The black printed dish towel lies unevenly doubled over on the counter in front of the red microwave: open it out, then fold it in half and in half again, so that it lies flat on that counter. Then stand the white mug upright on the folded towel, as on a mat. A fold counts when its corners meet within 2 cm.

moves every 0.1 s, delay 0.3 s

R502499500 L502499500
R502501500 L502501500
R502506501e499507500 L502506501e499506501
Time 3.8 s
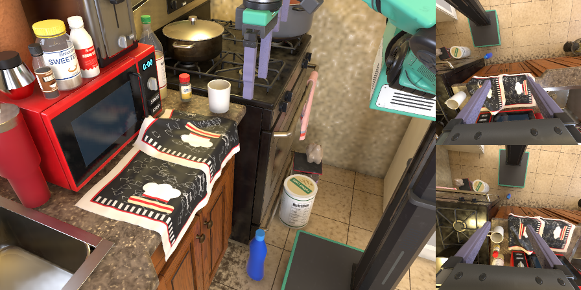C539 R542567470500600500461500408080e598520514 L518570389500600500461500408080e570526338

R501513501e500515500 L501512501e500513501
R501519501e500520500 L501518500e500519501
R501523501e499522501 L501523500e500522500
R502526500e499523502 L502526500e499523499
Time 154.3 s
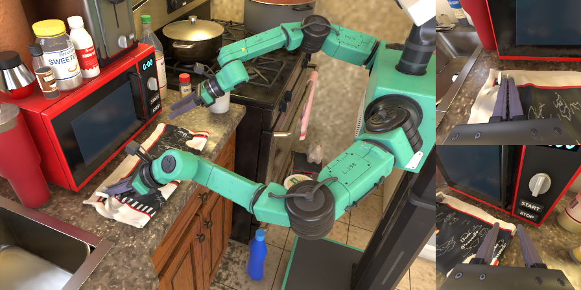C539 R462634466415553497497500600040e575583500 L429649394419555518522500598002e545615351

R502499501
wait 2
R502500501
hold
L501500500
L499496501500500499500
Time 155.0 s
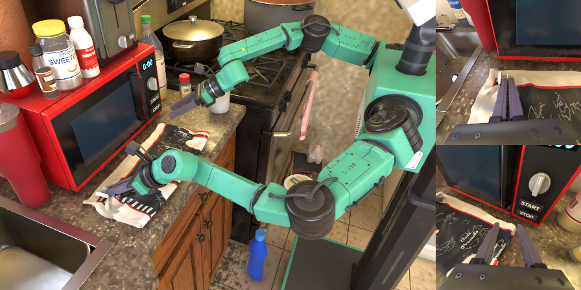C539 R462634466415553497497500600040e575583500 L429649394419555518522500598002e545615351

L496492503
L492493504499502499500
L491496505499504499500
L493500504500505500500
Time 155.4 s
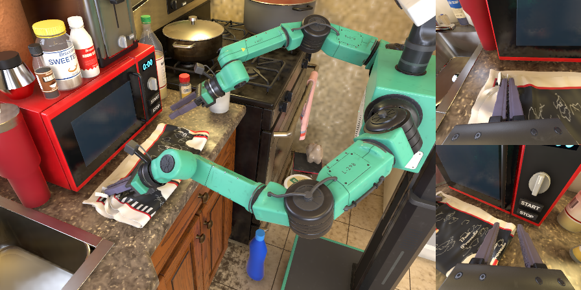C539 R462634466415553497497500600040e575582500 L428648395419556519522500597002e545615352

L496503503500505501500
L499504501500504501500
L501504501500502500510
L502503500500501500506
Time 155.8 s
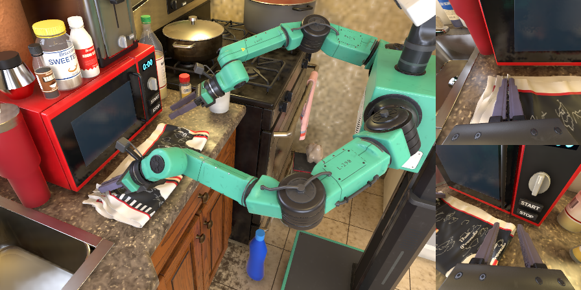C539 R462634466415553497497500600040e575582500 L424648396421557523528500596002e542614356

L501501498500500500509
L500501495
R501499500 L499501494500500500523
L499500494
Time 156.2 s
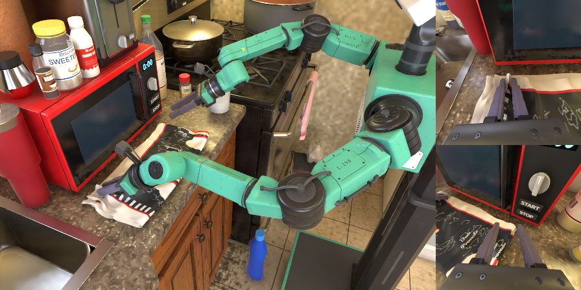C539 R462634466415553497497500600040e575582500 L424649396421556525531500595007e542614356

L499500493500500499505
L499497494
L499493495499500500506
L499489495
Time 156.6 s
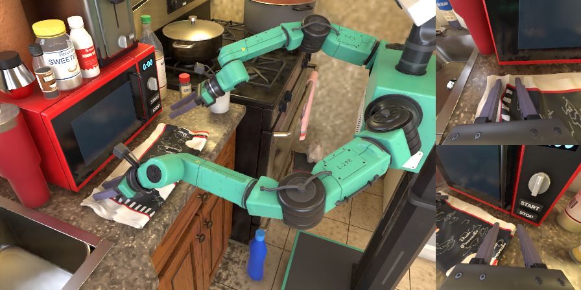C539 R462634466415553497497500600040e575582500 L423649394421556526531500595034e541614356

L499488495500500500509
L498493493502500500500
L496498491502500499500
L496502493502499499500
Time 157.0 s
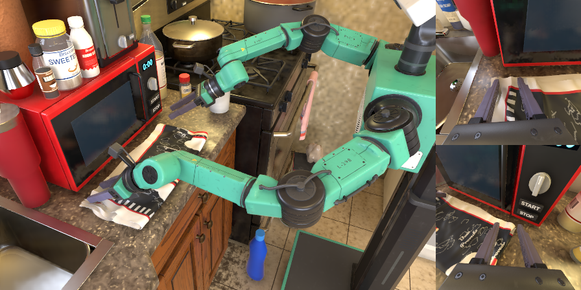C539 R462634466415553497497500600040e575582500 L422646391422557526531500595049e541613356

L499504497
L501506499501500500500
L502507500
L502506500
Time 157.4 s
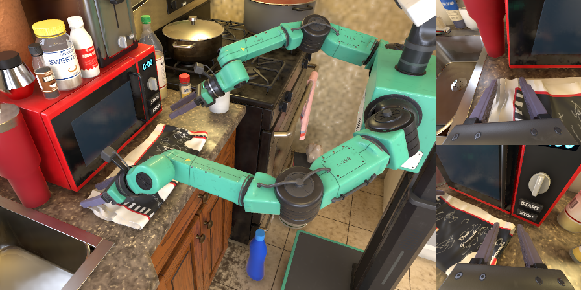C539 R462634466415553497497500600040e575582500 L419647388422557527531497595049e540611357

L502502501500500500490
L503501503500500500490
L503501505500500500490
L504500507499500500490
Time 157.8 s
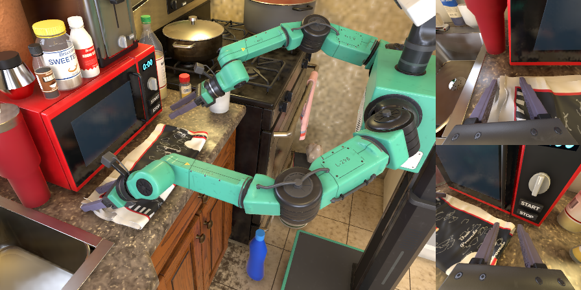C539 R462634466415553497497500600040e575582500 L419649388422556528531496595049e540612358

L504500508499500500490
L504500508500500500490
L504500508500500500490
L504500508500500500490
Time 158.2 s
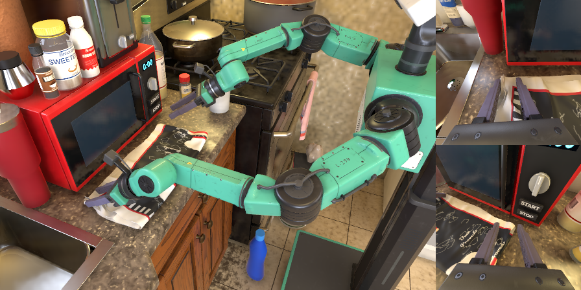C539 R462634466415553497497500600040e575582500 L420649390422556527531497595029e540613358

L504500507500500499490
hold
L502500502500500500497
hold
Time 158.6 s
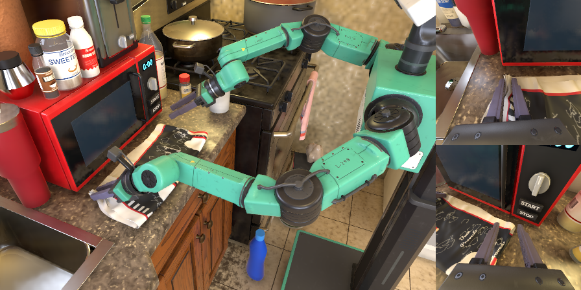C539 R462634466415553497497500600040e575582500 L421649393422556527531496595009e540613358

hold
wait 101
L502498501499500500500
L504495501498500500500
L505491500498500500500
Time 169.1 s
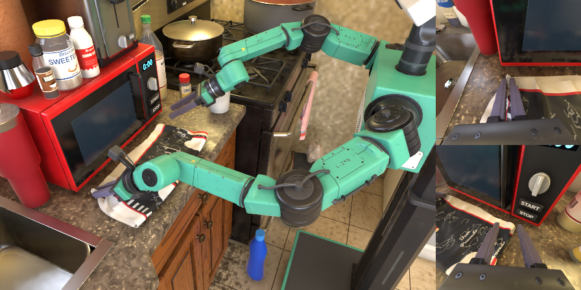C539 R462634466415553497497500600040e575582500 L421649394422556527531496595006e541614358

L506489498498500501500
L508490498498500501500
L509494498499499500500
L508497498500498500500
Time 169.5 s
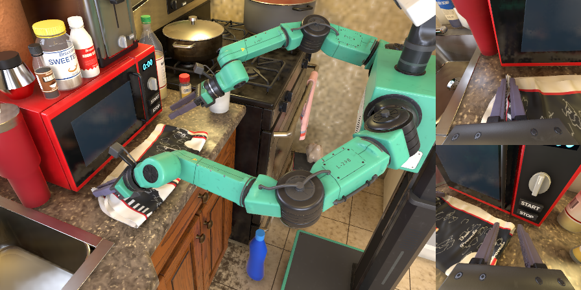C539 R462634466415553497497500600040e575582500 L422646393422556526531499595006e541613356

L509498497500496500500
L508498499
L504498500500498500500
L502499500
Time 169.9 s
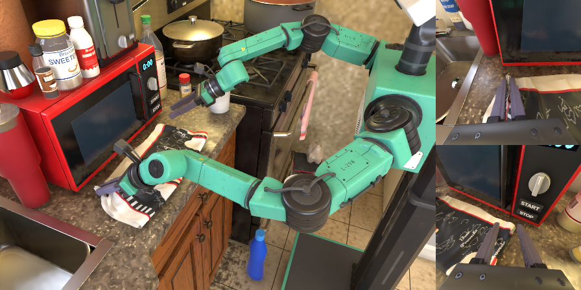C539 R462634466415553497497500600040e575582500 L426645392421557522527500596006e544613352

hold
hold
hold
L502498501
L502498502
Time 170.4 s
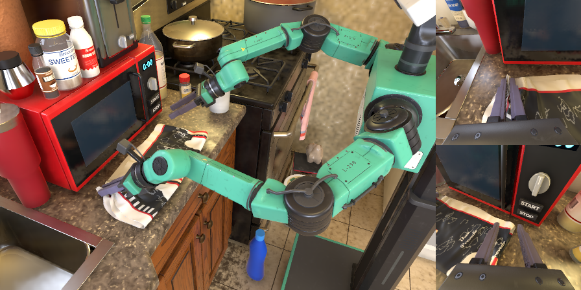C539 R462634466415553497497500600040e575582500 L426645392420557521526500597006e544613352

hold
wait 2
L495501504500500501500
L488503506
L489506506500501501500
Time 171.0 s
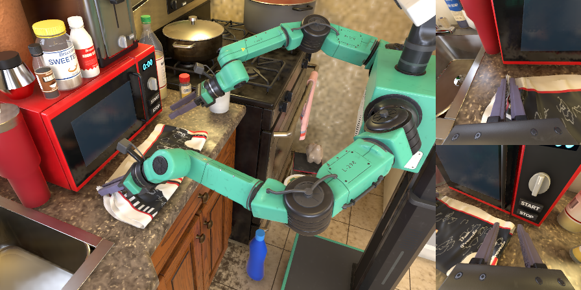C539 R462634466415553497497500600040e575582500 L426645392420557521526500597006e544613352

L494506504500500501503
L499504500
L501501497500500500514
L501499496
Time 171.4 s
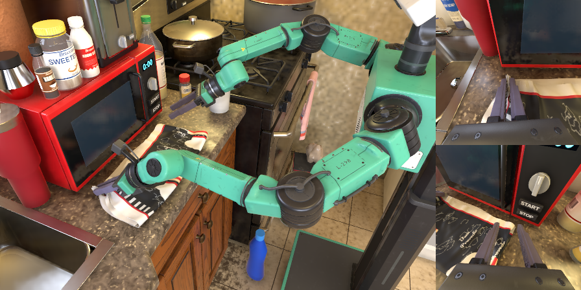C539 R462634466415553497497500600040e575582500 L422647394420556522526500596006e541614357

L500498496
L499498498
L498498501
L496497503
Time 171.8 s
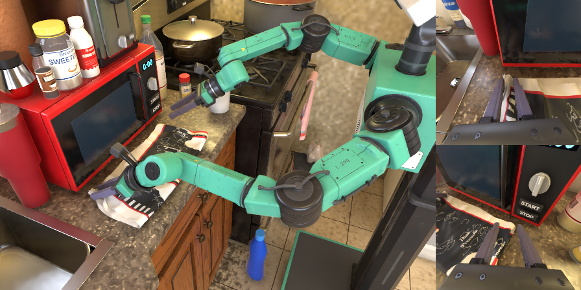C539 R462634466415553497497500600040e575582500 L421648393420556522526500597020e541614358

L495496504
L498497503
L501498502
hold
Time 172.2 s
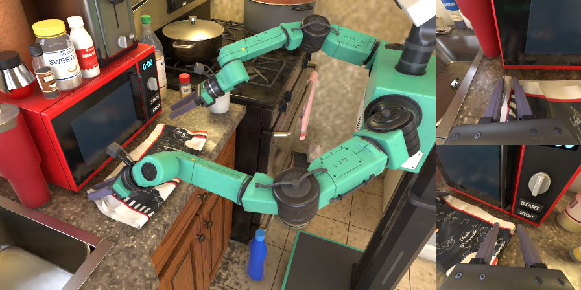C539 R462634466415553497497500600040e575582500 L419648393420556522526500596020e539614360

hold
L501498501500500500488
L500498501500500500480
hold
hold
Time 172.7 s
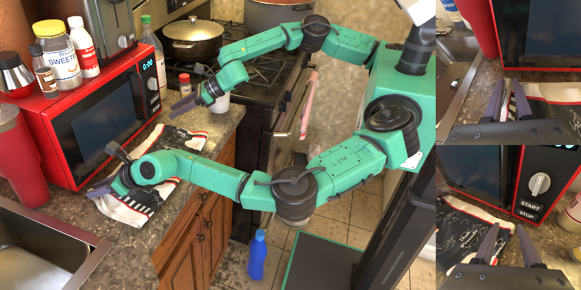C539 R462634466415553497497500600040e575582500 L418648394420556522526500597020e539614361

L501500500
hold
L502499501
hold
hold
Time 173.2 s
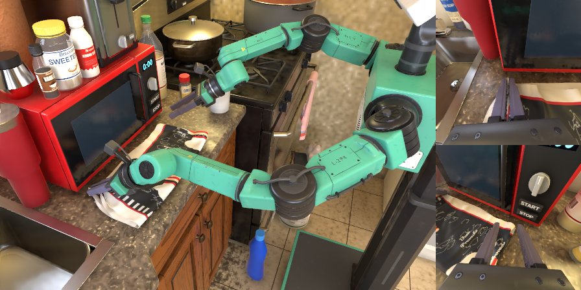C539 R462634466415553497497500600040e575582500 L418647394420556522526500597004e539614362

L502498501
L503494501
L504490500
L505485499
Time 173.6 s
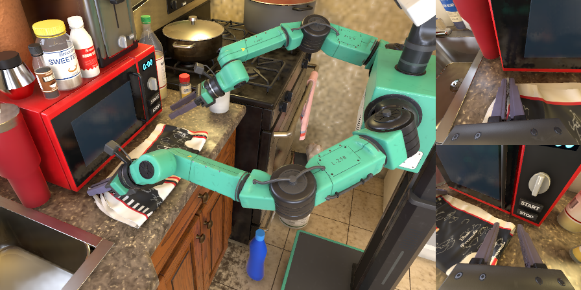C539 R462634466415553497497500600040e575582500 L418647394420556522526500597004e539614362

L507482500
L510482500
L512482499
L515482499
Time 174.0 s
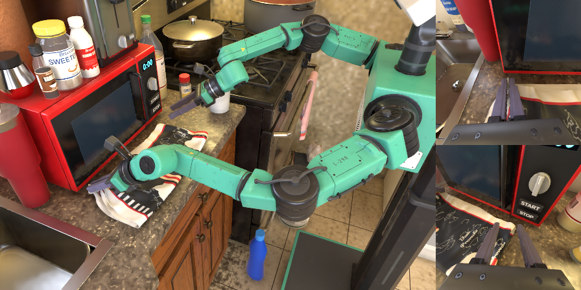C539 R462634466415553497497500600040e575582500 L419643394420556522526500597004e539613360

L517483499
L512489500500500500500
hold
hold
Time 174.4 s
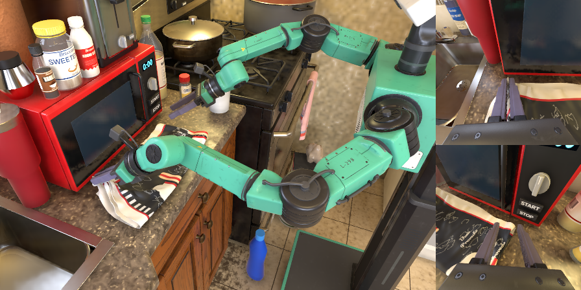C539 R462634466415553497497500600040e575582500 L424636393420556522526500597004e542610354

L501499501
hold
hold
R495506498 L501508500
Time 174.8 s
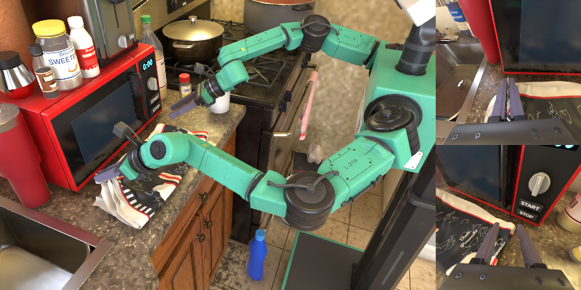C539 R462634466415553497497500600040e575582500 L426634393420556522526500597004e543609352

R487514496 L499517500
R485518495500500501500 L498520500
R487516497 L499518499
R492513498 L501513500
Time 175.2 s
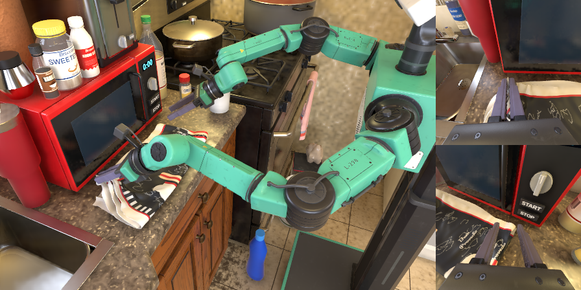C539 R460636465415553497497500600040e574584499 L426636393420556522526500597004e543610352

R496512499 L502511500
R497511499 L502509501e499502503
R498511500 L502509501e499501502
R499511500 L502508500
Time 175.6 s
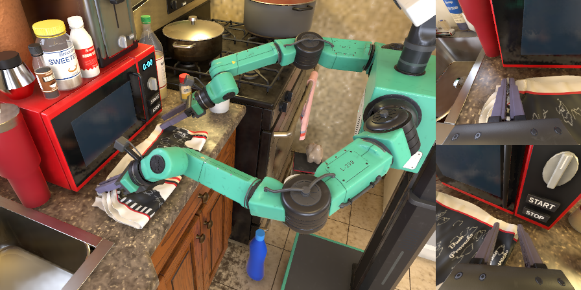C539 R454643464415553497497500600040e571593492 L425644393420556522526500597004e543612353

R500510500 L502506500
R502505500 L502503500
hold
hold
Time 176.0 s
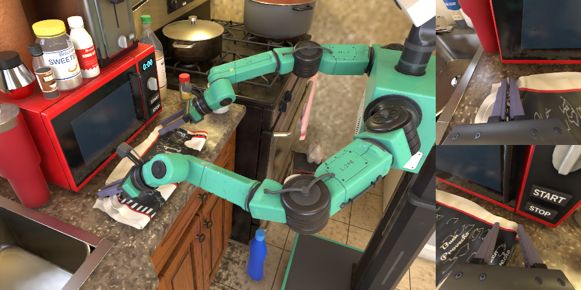C539 R453648464415553497497500600040e570598489 L425648393420555522526500597004e543613353

hold
R502501501500500499500
L501503499499499499520
R502501501499500499500 L500502494497499499500
R502501501498500498500 L499500489495500499538
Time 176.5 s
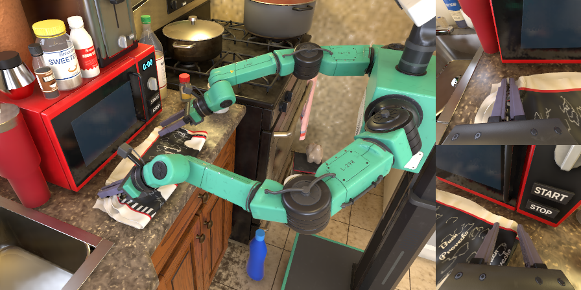C539 R453649464415552497497500600040e570600488 L425648393419555522526500597004e543613353

R502501501497500498500 L498497489496500500500
R503502501497500499500 L498498492498500500507
R503502501 L499498494
L500499497
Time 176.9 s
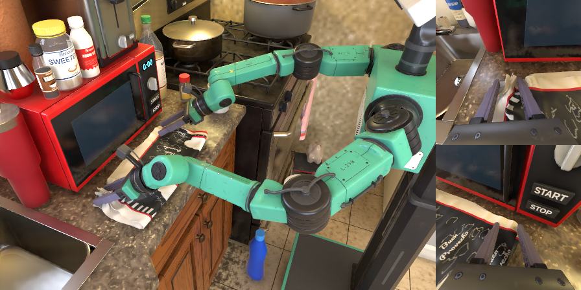C539 R452649464415553497497501600040e570600488 L425648390420556519526503597042e543613353

L501501499504500499500
L501502500507500498500
L501502500509499498500
R503502500499500499497 L501501501509499498497
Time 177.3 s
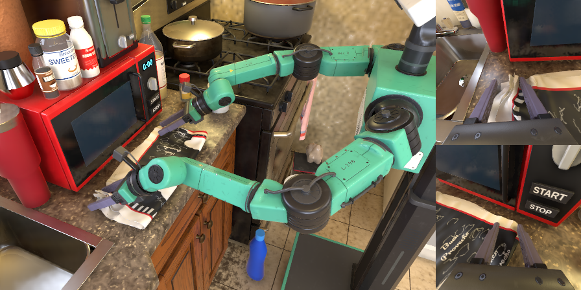C539 R452649464415553495496503600040e570601488 L424648387420557518526505597049e543612353

L501500502507500498500
R503502499499500500490 L501500503505500499488
R503502497 L502499505504500499500
R503502495499500499490 L503499506503500499490
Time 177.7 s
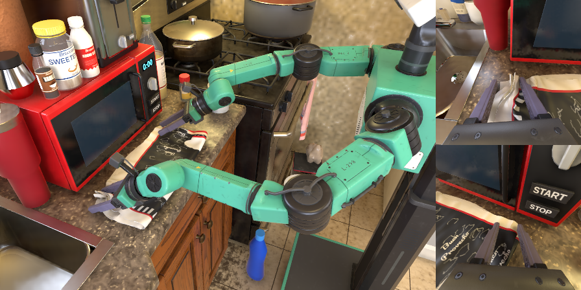C539 R453649464415553495496504600040e570601489 L424649387421556525525492597049e543612353

R503502494499500499490 L503500507502500499500
R503502495499500499491 L503499507502500499490
R503502495 L503499507502500500490
R503502495500500499494 L502499506501500500491
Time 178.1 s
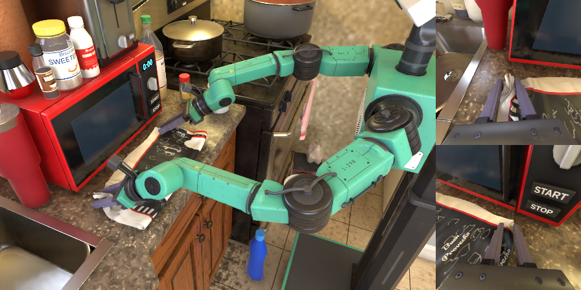C539 R452649463415553495497504600020e570601488 L424649389422556529525485596027e543612353

R504502495500500499494 L502499505500500500491
R503502496 L502499504500500500491
L502499503499500500494
R503501499501500500500 L501499501497501501495
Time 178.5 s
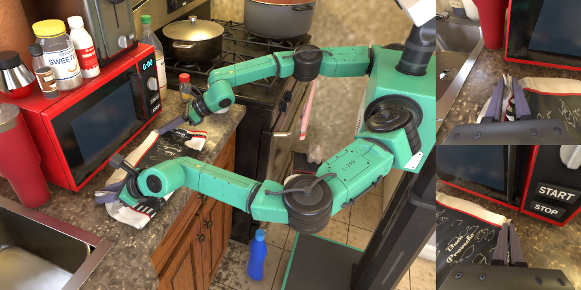C539 R452649461415553495497505600003e570601487 L425649391423556530524483595018e543613353

L501499501495501501500
R503501500502499499500 L501499500495500501500
L501498500495500501500
R503500500502500499500 L501497501495500501500
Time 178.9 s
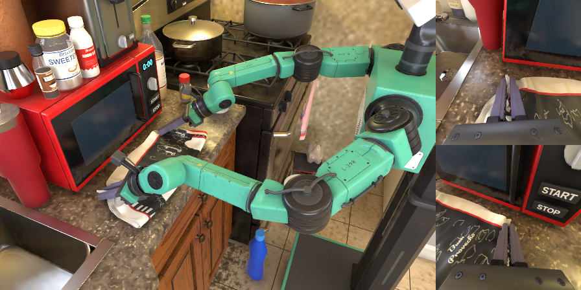C539 R453649460415553495497504600003e570600486 L425649392422556529525485596007e543613353

R504497500 L502495501496500501500
R506494499501500500500 L504493500496500501500
R508488499 L505488499496500501500
R509484499 L507485498497500501500
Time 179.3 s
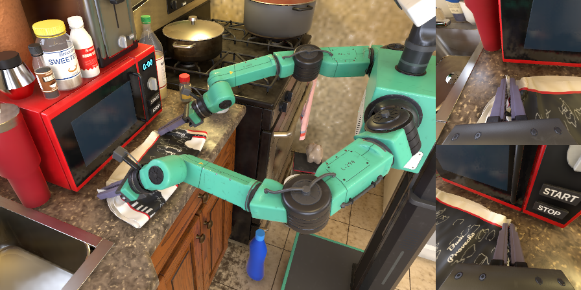C539 R453649460416554496496502600003e570600485 L425648392422557525526493596006e543613353

R510481497501500500500 L508482498498500501500
R510482497 L508484498498500501500
L505490499
R503497500
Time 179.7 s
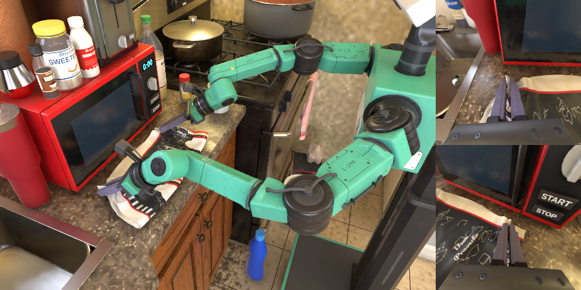C539 R454645459416553496496501600003e570595488 L426644392421557522526498597006e544611351

R502499501
hold
hold
hold
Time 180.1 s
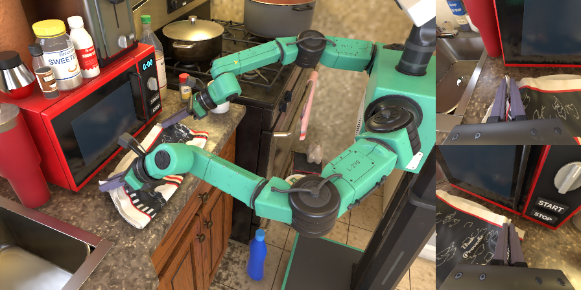C539 R456640458416554497496500600003e571591490 L428640391420557521526500597006e545610349

hold
hold
hold
hold
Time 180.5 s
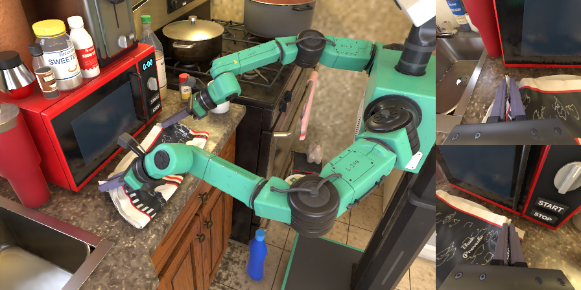C539 R456640458416554497496500600003e571590490 L428640391420557521526500597006e545610349

R503498500
hold
R499504499
R494512497
R493515496500500501500
R494513498500500501517
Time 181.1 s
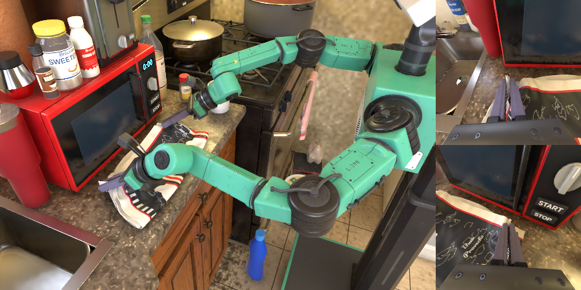C539 R456640458416554497496500600003e571590490 L428640391420557521526500597006e545610349

R497510504501500501500
R500507509503500501523
R502503510
R502501509501500500507
